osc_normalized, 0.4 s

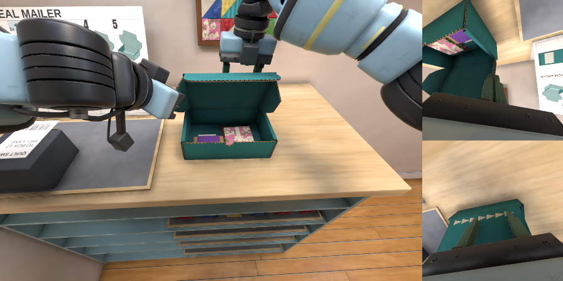R 620 -94 970, 0 7 -100, -3 -100 -7, 60. L 556 59 988, 73 -32 -60, 54 82 22, 2. Base. Head -3 46. Camera 232 -5 1184, 70 -4 -72, -5 -100 0

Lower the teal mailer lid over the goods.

[-0.029, -0.401, 0.014, 0.201, -0.017, 0.001, -0.10, 0.000, 0.000, 0.000, 0.000, 0.000, 0.000, 0.99, 0.000, 0.000, 0.000, 0.000, 0.000]
